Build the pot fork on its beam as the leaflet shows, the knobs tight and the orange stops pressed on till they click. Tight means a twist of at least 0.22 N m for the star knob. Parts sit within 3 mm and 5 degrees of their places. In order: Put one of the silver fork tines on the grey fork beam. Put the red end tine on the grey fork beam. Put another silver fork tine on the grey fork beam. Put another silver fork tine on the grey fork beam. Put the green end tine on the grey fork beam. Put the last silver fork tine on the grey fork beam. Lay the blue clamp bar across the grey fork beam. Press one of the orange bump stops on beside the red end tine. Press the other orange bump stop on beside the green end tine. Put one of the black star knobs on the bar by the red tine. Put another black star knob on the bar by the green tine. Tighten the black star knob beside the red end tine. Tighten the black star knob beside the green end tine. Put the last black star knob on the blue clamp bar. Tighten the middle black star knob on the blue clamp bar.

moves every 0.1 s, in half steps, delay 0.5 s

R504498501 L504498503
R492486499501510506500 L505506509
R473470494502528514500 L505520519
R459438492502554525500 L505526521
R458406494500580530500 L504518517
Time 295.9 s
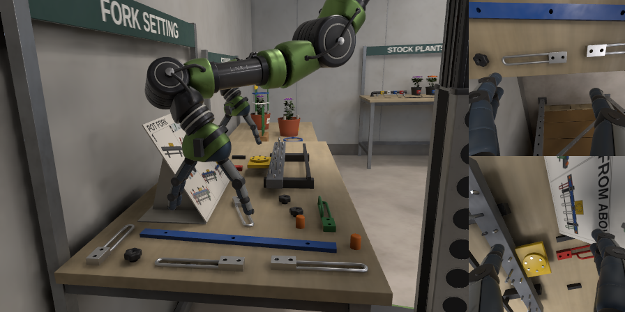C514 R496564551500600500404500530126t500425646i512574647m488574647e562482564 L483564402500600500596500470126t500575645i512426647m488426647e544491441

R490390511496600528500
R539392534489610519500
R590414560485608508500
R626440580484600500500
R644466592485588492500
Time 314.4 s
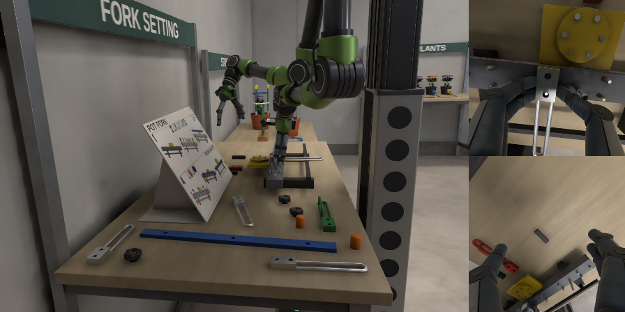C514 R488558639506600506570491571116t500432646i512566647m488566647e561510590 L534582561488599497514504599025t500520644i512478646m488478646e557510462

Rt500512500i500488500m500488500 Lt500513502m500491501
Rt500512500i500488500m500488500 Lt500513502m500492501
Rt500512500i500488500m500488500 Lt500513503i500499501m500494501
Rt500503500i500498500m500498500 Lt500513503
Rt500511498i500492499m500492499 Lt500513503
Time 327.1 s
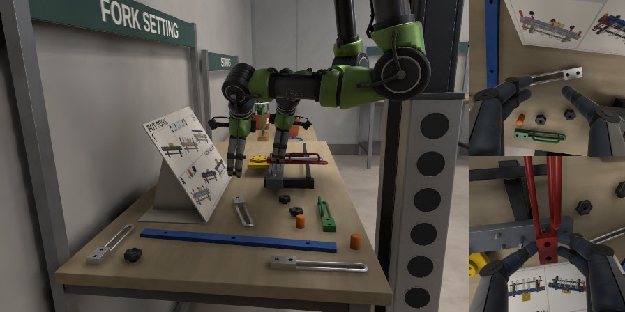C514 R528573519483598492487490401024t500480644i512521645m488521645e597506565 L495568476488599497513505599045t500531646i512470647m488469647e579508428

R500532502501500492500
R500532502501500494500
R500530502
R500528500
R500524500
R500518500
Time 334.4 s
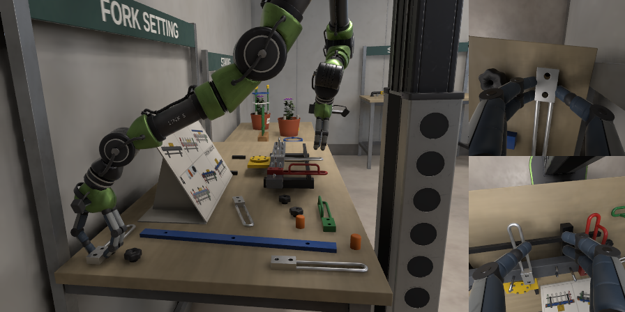C514 R565568541489599492486490402045t500468646i512530647m488531646e598486605 L419596422503599484401505514024t500519643i512478645m488478645e510497433

L521332503496520501500
L525332504492522503500t500479491m500517494
L531348507490526502500i500518494
L542376510488534500500
L550406513483542496500
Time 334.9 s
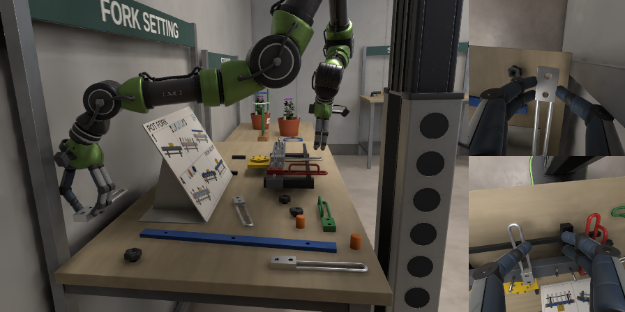C514 R565568541489599492486490402045t500468646i512530647m488531646e598486605 L417569421504599485402507518024t500520643i512479646m488478646e517501432

L557428516481548495500
L559442517477552493500
L562454519474556492500
L559464517472560490500
L555474518470564490500
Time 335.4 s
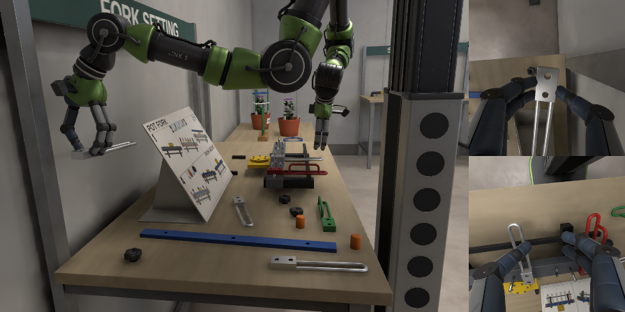C514 R565568541489599492486490402045t500468646i512530647m488531646e598486605 L421538422499598480406506533024t500520643i512479646m488479645e522503433

L551480517468568491500
L547488517468572491500
L543490516466574491500
L537494517466576491500
L531498518465578493500
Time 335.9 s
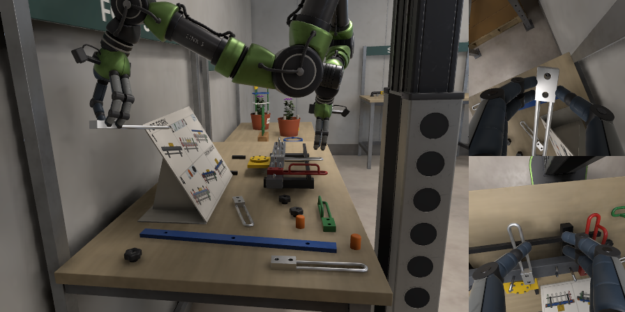C514 R565568541489599492486490402045t500468646i512530647m488531646e598486605 L433526425493594466424517562024t500520643i512479646m488479646e529506435

L525500520465580493500
L522502523465582493500
L518500524465582493500
L516502526467584493500
L514502528467584495500
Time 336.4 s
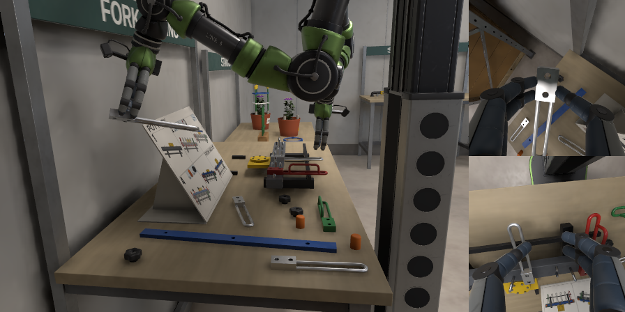C514 R565568541489599492486490402045t500468646i512530647m488531646e599486605 L441523428478585452463538585024t500520643i512479646m488479645e537508437

L513504532467584495500
L513502534467584497500
L512502537467584497500
L514502538467584497500
L511500535471572498500
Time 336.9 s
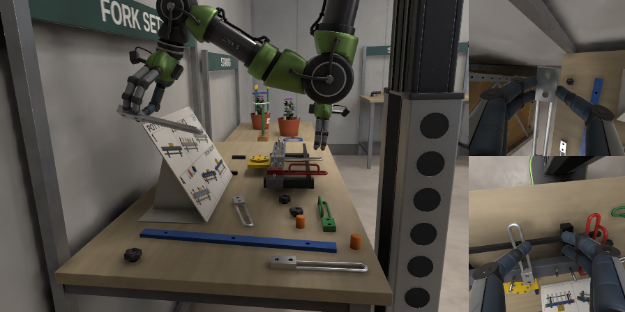C514 R565568541489599492486490402045t500468646i512530647m488531646e599486605 L445523433453574452513560579024t500520643i512479646m488479645e545510437

L509500521482546499500
hold
hold
hold
Lt500480492i500519493m500518494
